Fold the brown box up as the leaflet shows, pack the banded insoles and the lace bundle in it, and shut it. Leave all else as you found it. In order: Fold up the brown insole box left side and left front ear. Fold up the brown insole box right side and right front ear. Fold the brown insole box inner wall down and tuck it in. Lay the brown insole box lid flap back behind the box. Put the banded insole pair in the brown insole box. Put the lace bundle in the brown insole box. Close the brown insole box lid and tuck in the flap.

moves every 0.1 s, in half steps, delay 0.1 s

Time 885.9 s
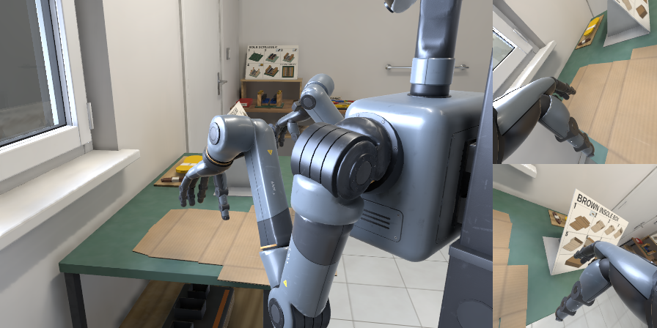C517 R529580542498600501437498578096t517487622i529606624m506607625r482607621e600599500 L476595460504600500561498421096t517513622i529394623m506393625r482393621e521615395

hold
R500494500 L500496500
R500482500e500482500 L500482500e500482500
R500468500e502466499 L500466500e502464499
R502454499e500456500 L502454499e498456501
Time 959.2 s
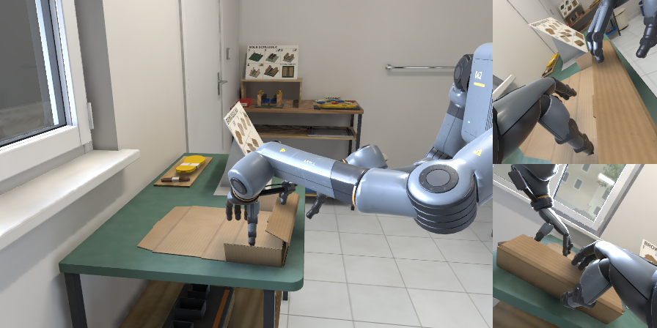C517 R531604484450586487414453519060t517508623i527585625m506585624r484586621e650590536 L498615472502600508517507402096t517511622i529399625m506394624r482396621e573559387

L495554516489496498500
Rr500497500 L499544506r500499500
L500532500
Rr500497500 L502534496
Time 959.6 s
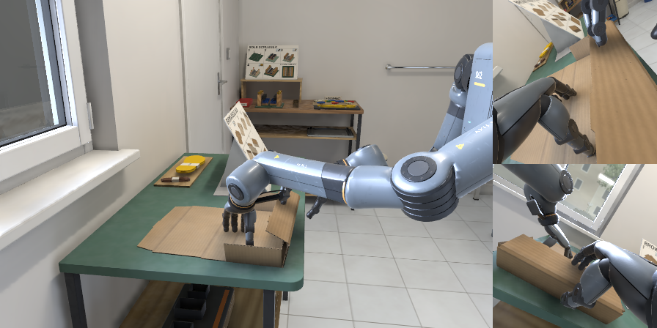C517 R532604484450586487414453519060t517508623i527585625m506585624r484585621e650590536 L497624475503600501519501402096t517513622i529398625m506393624r482393621e570558398

L500534497
hold
L501536494i501495498
Li501494498m500498501
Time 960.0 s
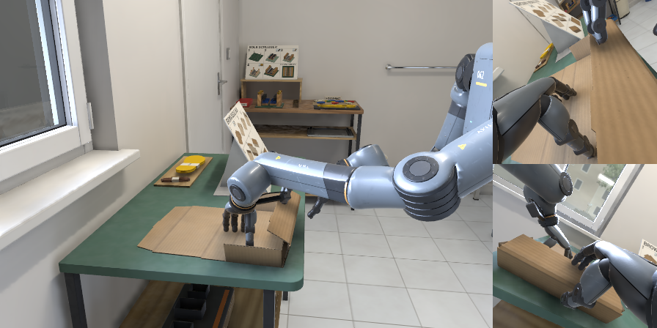C517 R532603484450586487414453519060t517508623i527585625m506585624r484584621e650590536 L496624475501600502519502402096t517515621i529398625m506394624r482393621e571559398

Lt501497501i501493498
R492506503 Li500496498
Lt501496501i500499500m500497501
Rr500499500
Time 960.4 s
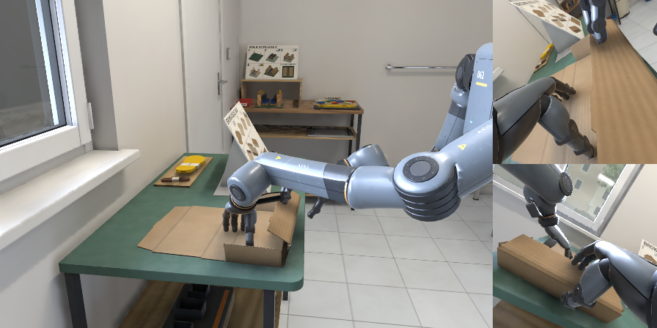C517 R532603484450586487414453519060t517508623i527585625m506585624r484584621e650590536 L496624475501600502519502402096t517515621i529395624m506394624r482393621e571559398

hold
Lt501496501
Lt501495501
Lm500497501
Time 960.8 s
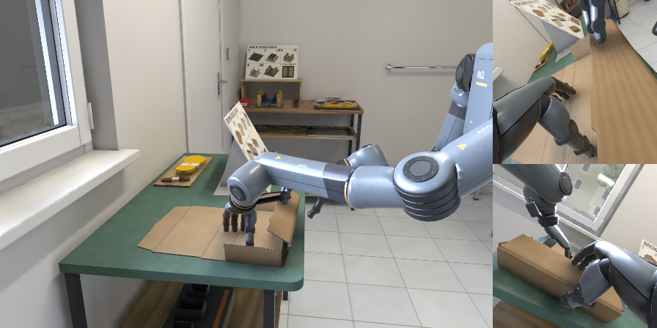C517 R532603484450586487414453519060t517508623i527585625m506585624r484584621e650590536 L496624475501600502519501402096t517514621i529394623m506393624r482393621e571559398

R494506499r500500501 L504536492t501494501m500497502
R494508495500498497500 L509536486498498497500t501495501
R495508489500496497500 L516534478498496497500
R498510484499496498500 L522534472498494494500
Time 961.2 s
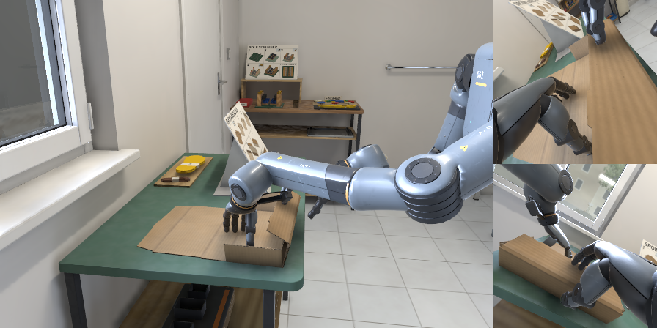C517 R532604483451586487413453518060t517508623i527585625m506585624r484585622e649590536 L497624474501600500520500402096t515509622i529394623m506388625r482393621e571560395

R500510480499496498500r500499499 L527532466501494494500m500503500
R499510478500494497500 L528532460502494496500t506501500
R499508481 L523532464502494496500t507501500m500507501
R497508485500496497500 L518534470t508502500m500508501
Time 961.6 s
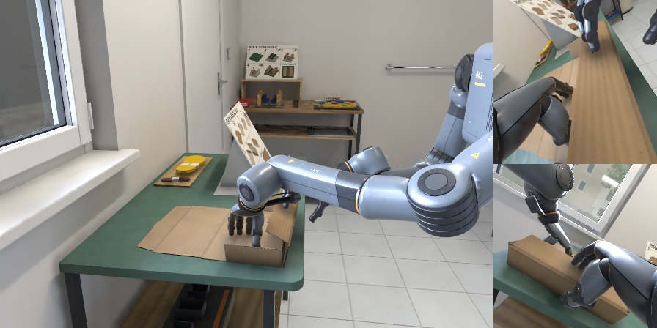C517 R533605479451586486413453515060t517508623i527585625m506585624r484585620e649591535 L501624469502600499524499403096t514506622i529394623m506388624r482393621e574562387

L514534478502496496500m500508501
Lt508503500m500508501
Rr500499501 Lt508502500m500509501
Lt508502500m500509501
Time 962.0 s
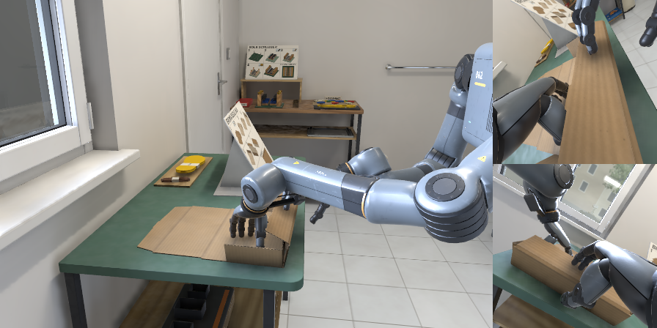C517 R533605478452587486413454514060t517508623i527585625m506585624r484585620e649591535 L502624467502600499525499403096t516507622i529394623m506390624r482393621e575562386

L507534490t508502500m500509501
Lt508502500
R496506501499500498500 L509534491502500496500m500508502
hold
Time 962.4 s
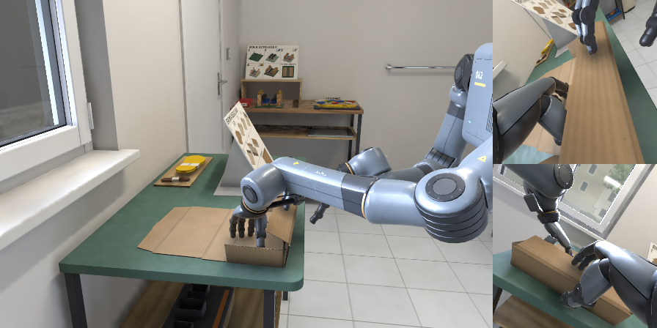C517 R533605478452586486413454514060t517508623i527585625m506585624r484585621e649591534 L502624467502600500524499403096t518508622i529394623m506393624r482393621e575562386

hold
hold
R492508513498502501500r500500501 L497534502500500497500
R487508527498506501500 L483536515500502497500m500507502
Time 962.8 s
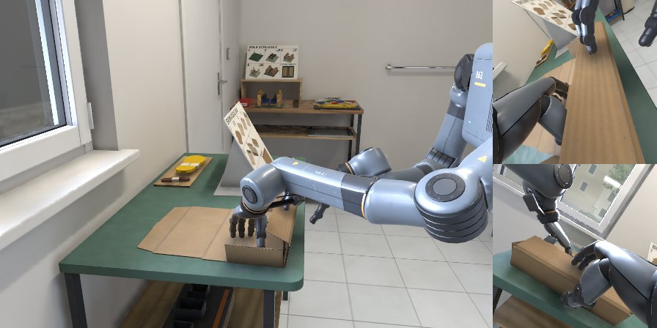C517 R533605478451586486413453514060t517508623i527585625m506585624r484585621e649591534 L502624467502600500524500403096t519509622i529394623m506393624r482393621e575562386

R481508531497508500500 L474536522499504496500
R474508526 L470536527499504496500t500496501m500502502
R473508517499504498500r500499500 L474538526496504495500t499496501m500499502
R474506512500502497500r500498499 L480538520t498495501m500495502
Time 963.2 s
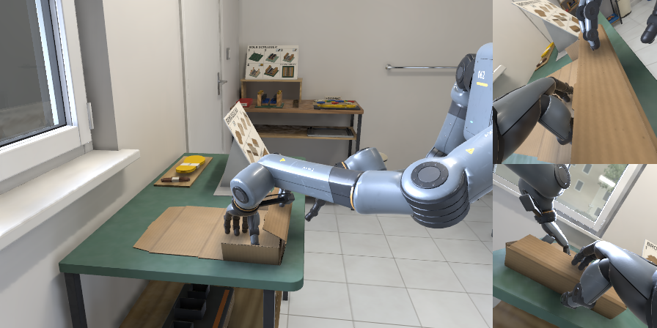C517 R530605484450585487414452519060t517508623i527585625m506585624r484586622e648591535 L496624473502600502520502402096t525514621i529394623m506404624r482393621e571559397

R477506506501502494500e479498505 L490538510495502496500t497495501m500492502
R478506504 L496538501t496495501m500488501
Lt494495501m500485501
Lt493495501m500482500
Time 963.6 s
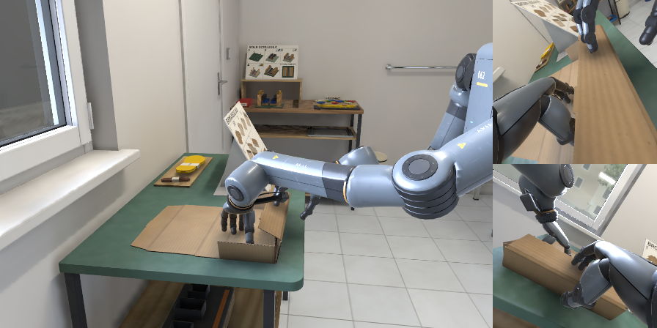C517 R527605484451586489414453519060t517508623i527585625m506585624r484584621e645590535 L495623475501600502519502402096t524513621i529394623m506406625r482393621e570558399

R490506500r500501500 L499538498t492495501m500480500
L499538498496500495500t492496500m500477498
Lt492496500m500477497
Rm500501500
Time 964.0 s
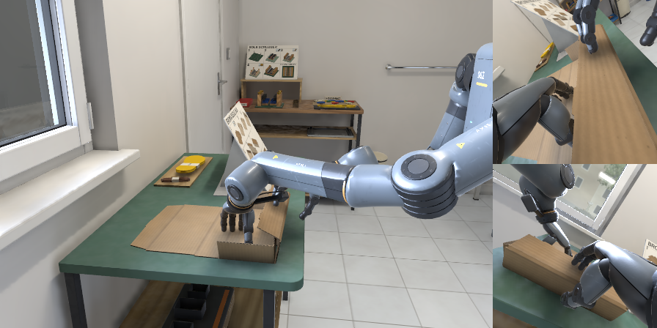C517 R527605485451586489414453519060t517508623i527585625m506585624r484584621e645590535 L495624475502600500520500402096t520513621i529394623m506384623r482393621e570558400

Rr500501501 Lt492494501m500496499
L500532493m500500501
R493506500r500502501 L499532491m500503502
L499532491502502499500t492493501i500501500m500505502
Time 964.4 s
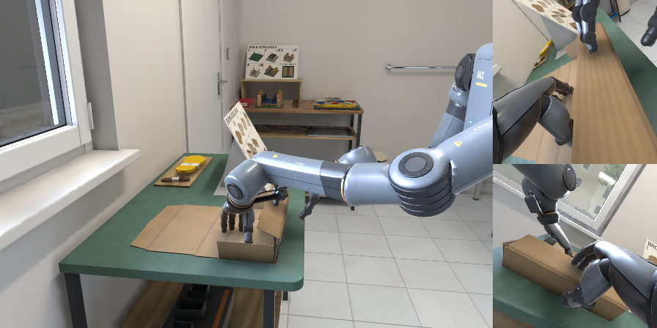C517 R527605485451586489414453519060t517508623i527585625m506586624r484585621e645590535 L495624475503600499520499402096t518514621i529393623m506380623r482393621e570558400

Lm500507502
Lm500509503
R491508501499498498500 Lm500512503
R488508511498496501500 Lm500514503
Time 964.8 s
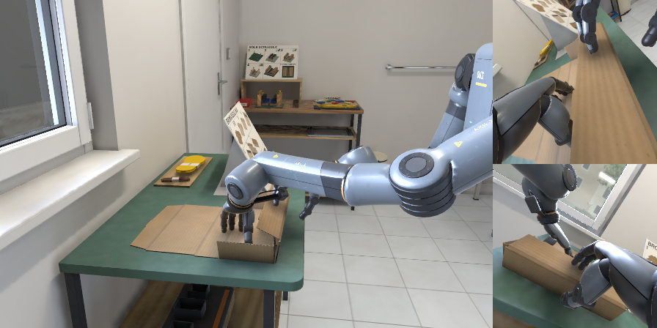C517 R527605485451586488414454519060t517508623i527585625m506586624r484585621e645590535 L495624475503600499521499402096t517514621i529393623m506380623r482393621e570558400

R485506523498496501500r500501500 Lm500517503
R483506525 Lt493493501m500519503
R480506520499498498500 Lt493493501i500501501m500520503
R477506512 Li500502501m500520503
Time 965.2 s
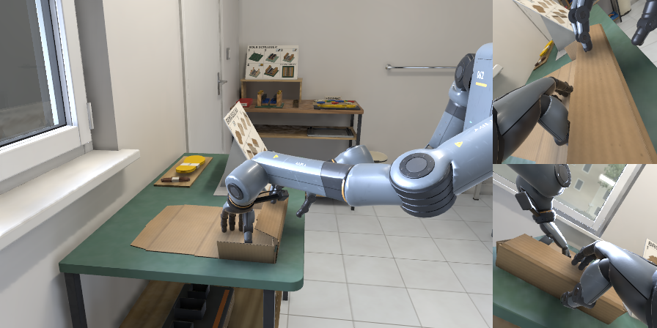C517 R525605489450586487414452517060t517508623i527585625m506586624r484585621e645589538 L495624476502600500520500402096t516514621i529394623m506387623r482393621e570558400

R477504506500500497500r500501500 L497534490i500503501m500520503
R481504501 Lm500520503
R484506502500500497500 L497534490i500503500
R486506501 Lm500519503
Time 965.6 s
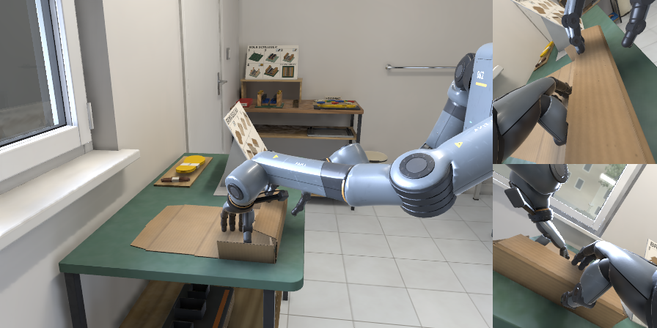C517 R522605490451586487413453517060t517508623i527585625m506586624r484585621e642589538 L495624476502600501520500402096t515514621i529397624m506391623r482393621e570558400

R490506500 L499534488t496493501i500503501m500519503
Rr500501500 Lt497493501i500500501
Li500497500m500519503
Lt498494501i500496499
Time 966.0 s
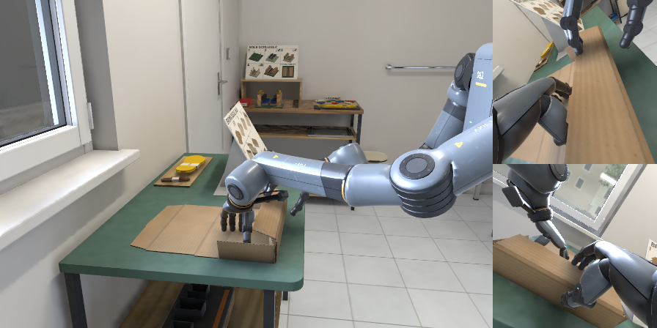C517 R521605490451586488413453517060t517508623i527585625m506586624r484586621e642589538 L495624476502600501520501402096t514513621i529397625m506393624r482393621e570558400

Lt499494501i500496499
Li500498499
hold
Rr500500499 Lt500494501
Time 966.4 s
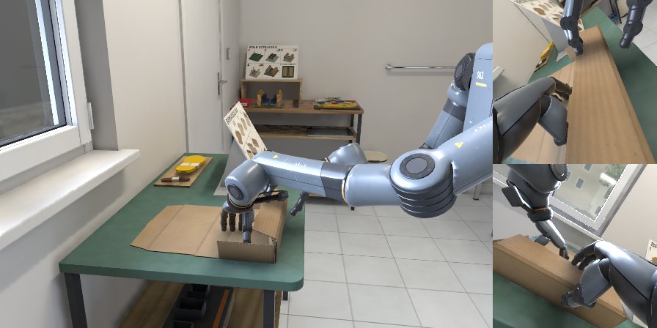C517 R521605490451586488413453517060t517508623i527585625m506586624r484586621e642589538 L495624476502600501519501402096t515513621i529397624m506393624r482393621e570558400

L496530491m500517503
Rr500499500 L486520498t500495501
L477504502499498496500t501495501
Rm500499500 L476484500503498498500m500512502
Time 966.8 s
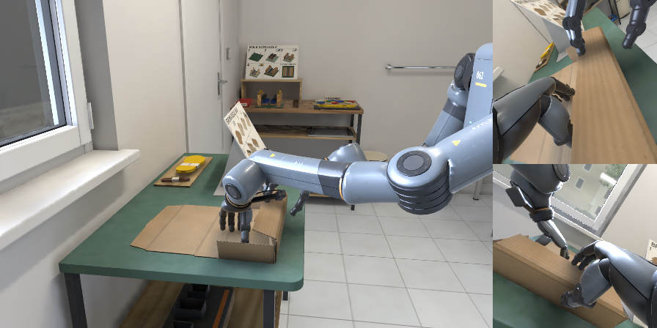C517 R521605490451586487413453517061t517508623i527585625m506586624r484586620e642589538 L493623477502600502519501402094t515509622i529397625m506400626r482393621e569557402

L485462493510500500500t501488503i500503500m500504499r501506500
L502446479521504505500t501484502i499509500m500500498r501511500e508502443
L517446463527506507500t501484502i499510500m500504498r501512500
Rm500499501r500499501 L522452452531508505500t501490500i499507499m500510499r501512500
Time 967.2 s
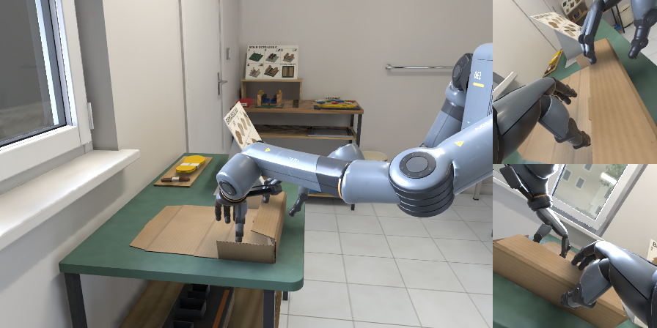C517 R521605490451586487413453517060t517508623i527585625m506585624r484585621e642589538 L492613473499599516517516403070t516494624i528407626m506409625r483403621e571557392

L521462448534508505500t500492500i499507499m500512500r501512500
L522470445534506505500t500493500i499510500m500510500r501512500
L524480441534504505500t500494500i499511500r501512500
L525492440535504504500t500499500i499510500r500505500
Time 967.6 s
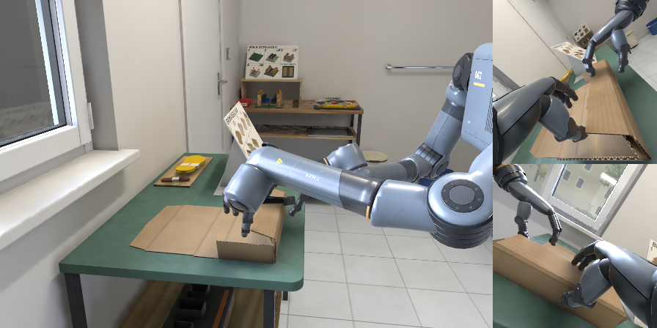C517 R521605490451586487413453517060t517508623i527585625m506585625r484585621e642589538 L497604463496592540511540409050t517486624i527417625m506422625r484417621e580564378

L525500440535504504500t500499500i500504500r500505500
L525502440535502504500t500499499m500502499r500503500
L525504445532502504500t501487498i500506499m500505499
Rm500500499 L522512455527502503500t500500499i500501500m500501500
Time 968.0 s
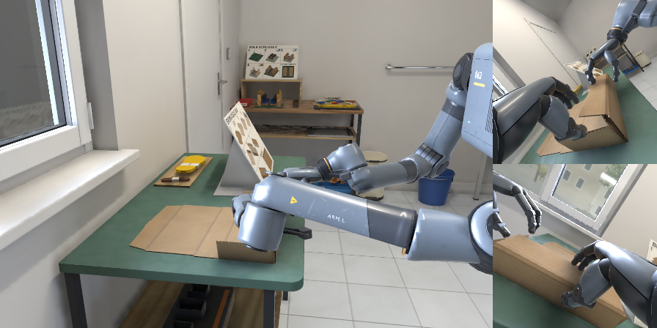C517 R521605490451586487413453517060t517508623i527585625m506585625r484585621e642589538 L503603451494579561508562422043t517482623i526422625m506424624r485422621e590570372

L516520471518502502500t500501500i500501500m500499500
L508530494
L502532513494502499500
L500524520483502497500
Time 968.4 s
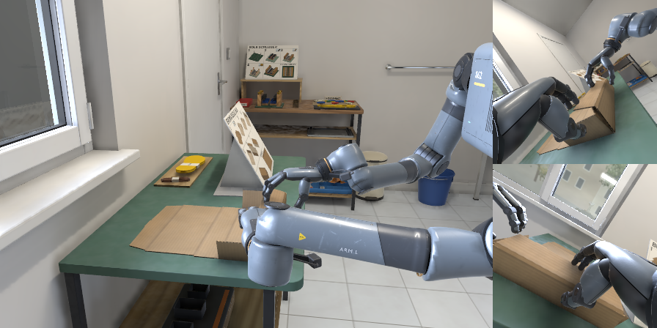C517 R521605490451586488413453517060t517508623i527585625m506585624r484585621e642589538 L505607448494574567506568427043t517483623i526424625m506423624r485422621e592573373

Rr500499499 L500516517480502497500
Rr500500499 L502516513483502497500
R502490503r500501500 L503512510488502497500
R509472509 Lm500503501
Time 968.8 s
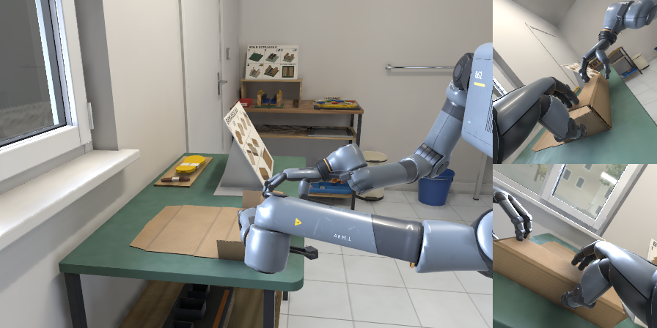C517 R521604490451586487413454517060t517508623i527585625m506585624r484585621e642589539 L505610451495581558506558419045t517483623i526424625m506420624r485422621e590571374

R510466520501504494500 L502510503496500498500m500504501
R506472535501512484500 Lm500504501
R500482544501518477500e473490514 Lm500505500
R498492548501520474500
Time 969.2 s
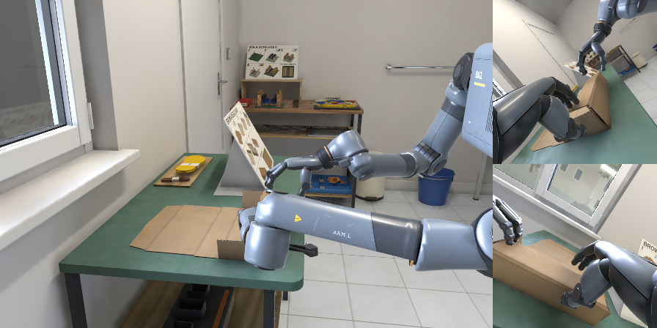C517 R523599497459591491410462524060t517508623i527585625m506585624r484585621e639587542 L505610451495582558506558419044t517483623i526424625m506421625r485422621e590571374

R496500550502520472500
R498502548502520472500 Lm500505500
R498502548503520473500 Lm500505500
R499502550502522472500
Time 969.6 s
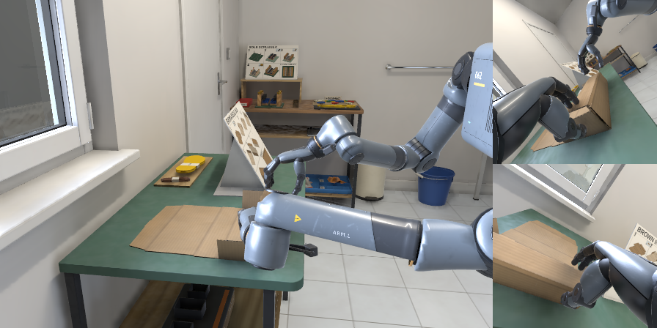C517 R523599508478598497409481538060t517508623i527585625m506585624r484585621e632585541 L505610451495582558506558419044t517483623i526424625m506422625r485422621e590572374

R500502552503522473500 Lm500506500
R501504549502524476500
R502506543502526482500
R504508539501528487500 Lm500506499
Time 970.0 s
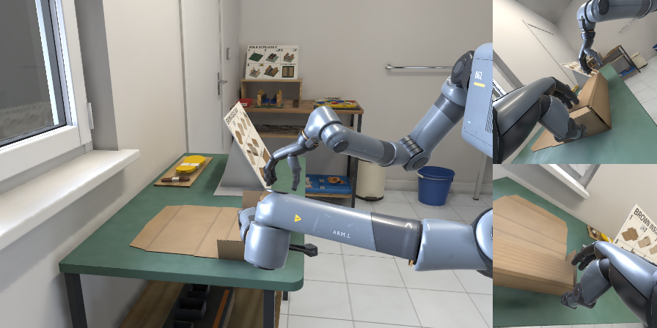C517 R524600519496600500416497554060t517508623i527585625m506585624r484585621e626584539 L505610452495582558506558419044t517483623i526424625m506422625r485422621e590571374

R505510538500532493500
R508512531500534497500
R508510524502530499500e496502495
R506508518502524499500 Lm500506499e496496495
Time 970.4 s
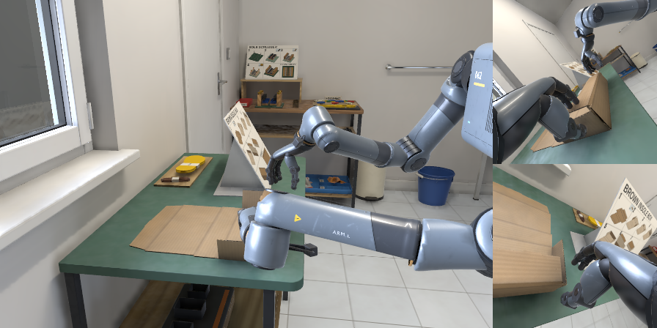C517 R525602526499600500431499573060t517508623i527585625m506585624r484585621e624584538 L505610452495582558506558419044t517483623i526424625m506422625r485422621e590572374

R504506512500518500500
R502502506
hold
Lm500506499
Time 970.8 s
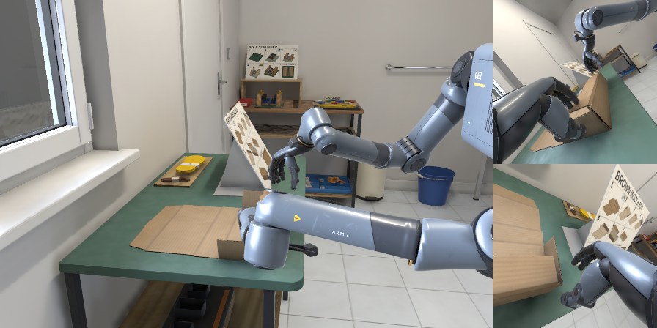C517 R526603528499600500437499578060t517508623i527585625m506585624r484585621e624584537 L505610452495582558506558419044t517483623i526424625m506423625r485422621e590571373

hold
R495512496
R489532491
R486544488
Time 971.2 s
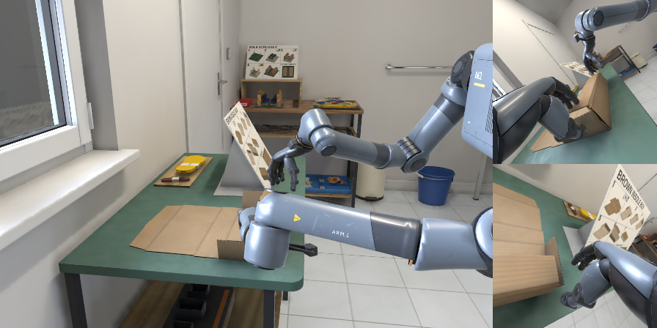C517 R525606527499600500437499578060t517508623i527585625m506585624r484585621e624585536 L505610452495582558506558419044t517483623i526424625m506423625r485422621e590571373

R490544493
R494534495 L503510500
R494516492 L504510505499498498500
R492500486 L504510509502496499500m500506499
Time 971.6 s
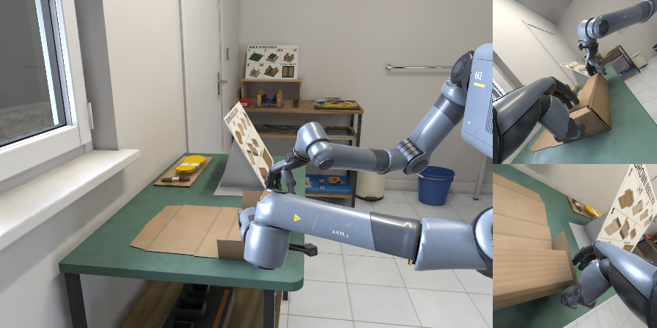C517 R523613526499600500437499578060t517508623i527585625m506585624r484585621e624585535 L505610452495582558506558419043t517483623i526424625m506423624r485422621e590571373

R490496483 L504510509502496499500
R490498480 L505510511502496499500
R492500481 L505508514502494499500m500502500
R493500480500498500500i500499500 L505508516m500500501
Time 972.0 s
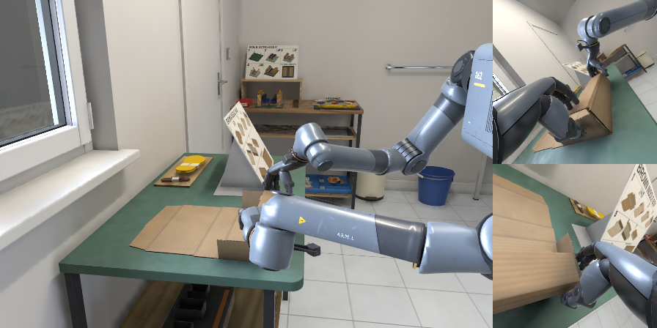C517 R521612521499600500437499578061t517508623i527586625m506585624r484585621e622585532 L505610454492580560510560421042t516484623i526424625m506428623r485422621e592573373

R493500480i500498500 L503504518499496498500
R494500482500500500500 L502504516m500498502
R497502482500504500500i500497500 L501504514497498500500m500498501
R499502481500506500500i499494500 L502504516495498496500m500497501
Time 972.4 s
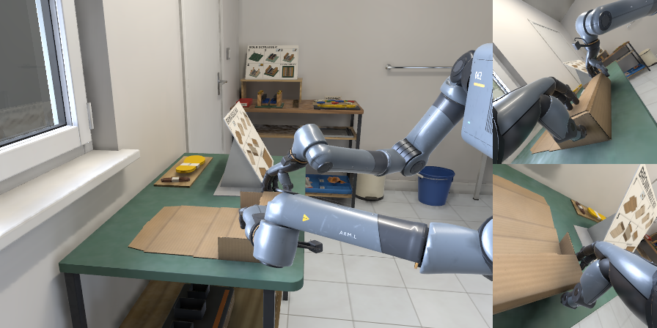C517 R521613519499600501439499579063t517508623i528591624m506585624r484585621e620585530 L505610457491581558512559420046t516487623i526424625m506426625r485422621e593573373

R499500478500508500500i499492500 L502506516492500496500t502496501
R498500480498510501500i499489501 L502508516490500497500t502494501
R497500482497508500500i499486501 L502510516488500497500t503492501m500499501
R498498484497506500500i498484501 L502508516489500495500t504489500m500499500
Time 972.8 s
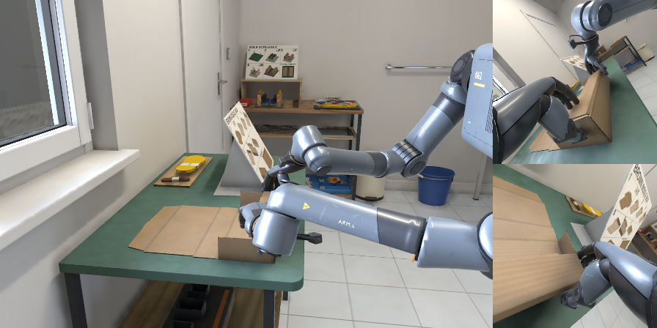C517 R521612517499600501447499585065t517508623i528594624m506585624r484585621e618585527 L505611458492586551514552415050t514490624i526424625m506423625r485422621e591571372

R497500485498506501500i498481501 L502508516492500496500t504488500
R498500487500502500500i498480500 L502508513493500497500t505486500
R498500487t500505500i499491501m500499500r500497500 L502510513490500497500t505485499
Rt501511500m500498500 L502510516486498495500t506483499
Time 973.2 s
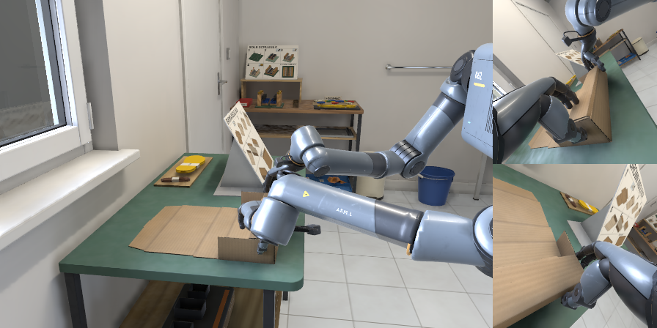C517 R521612517499600501451498587064t516508623i528593624m506585624r484585621e617584525 L505612458493590544515544411051t515490624i526423625m506423625r485422621e589569371

Rt502517499i499489501m500496500 L501510519481496494500t506482499
R497500490498496501500t502513499 L501510519475496493500t506482498
R496500491t502506500i499487501m500498500 L501510519474498492500t506481498
Rt502502500i499488501m500501500 L502512520475498493500t506480498
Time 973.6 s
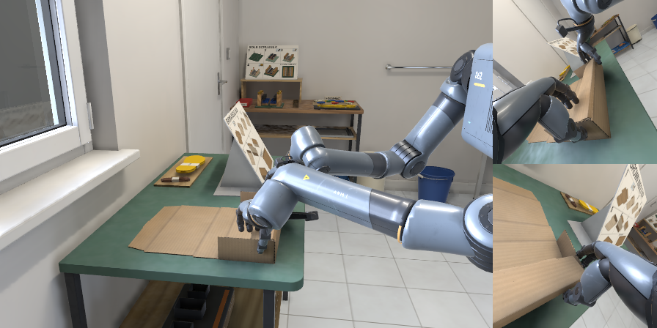C517 R521612516499600501451498587058t516515623i528597624m506582624r484583621e617584525 L505613458496596529518529406050t515489624i526422625m506423625r485422621e586566371

Rt502500500i499489501m500502500 L504512519475502493500
Rt502499500i499490501m500502500 L507512520473506493500t506479497e470476520
Rt502498500 L507514520474506494500t506478497i500502500
Rt502498500i499490501 L507512517475508493500t506477497
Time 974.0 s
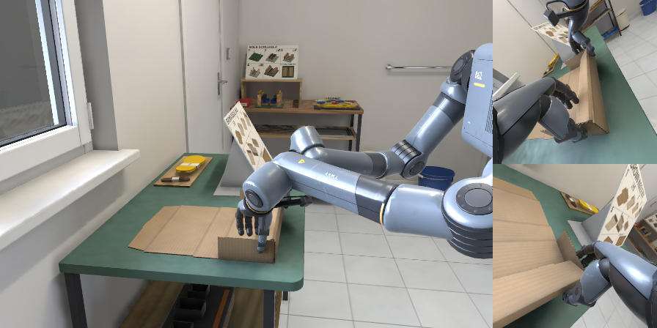C517 R521613516499600501451499587062t516513623i528599623m506584624r484583621e617584525 L505615459501600508516507402050t516488624i526422625m506423625r485422621e578560375

Rt502498500 L509512516475512493500t506476496i500503499
Ri499490502 L509512516476514495500t506476496
L510512517478516496500t506475496
Rt501502500i498489502 L511512519479518498500t505475495i500504500
